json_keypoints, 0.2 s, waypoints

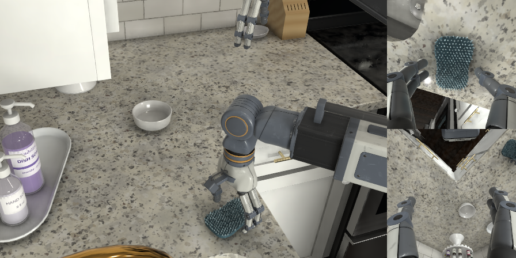R 625 -137 300, 0 0 -100, 0 100 0, 126, tips 0 -75 146, 12 74 147, -12 74 147. L 528 179 31, 0 0 -100, 91 -42 0, 83, tips 0 51 145, 12 -50 147, -12 -50 147. Camera 331 807 731, 34 -72 -60, -90 -44 3
{"right": {"points": [625.4, -136.9, 420.4, 625.3, -210.0, 300.4, 625.2, -63.9, 300.3], "thumb": [0.0, -74.9, 145.6], "index": [11.5, 73.6, 146.8], "middle": [-11.5, 73.6, 146.8]}, "left": {"points": [528.4, 179.0, 150.8, 575.0, 157.0, 30.7, 481.2, 200.6, 30.9], "thumb": [0.0, 50.9, 145.2], "index": [11.5, -49.6, 146.9], "middle": [-11.5, -49.6, 146.9]}}

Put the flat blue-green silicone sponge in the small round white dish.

{"right": {"points": [625.4, -136.8, 420.3, 625.3, -209.8, 300.4, 625.3, -63.7, 300.3]}, "left": {"points": [528.6, 179.8, 145.5, 575.2, 157.7, 25.5, 481.3, 201.3, 25.6], "thumb": [0.0, 51.0, 145.2], "index": [11.5, -50.0, 146.9], "middle": [-11.5, -50.0, 146.9]}}
